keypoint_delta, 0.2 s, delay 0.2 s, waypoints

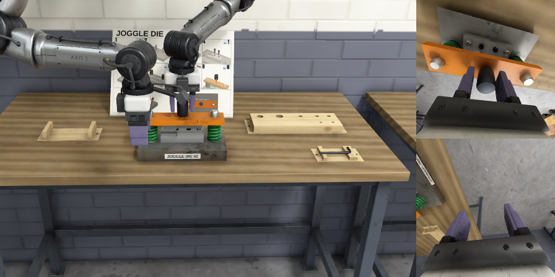R -149 462 962, 0 100 -1, 5 -1 -100, 68. L -66 494 1208, 0 100 0, 100 0 9, 42. Base. Camera 636, 1 44 90, 100 -2 0

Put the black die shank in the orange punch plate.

R501500499499499501500500501 L500499500468501548531500450 B500500500
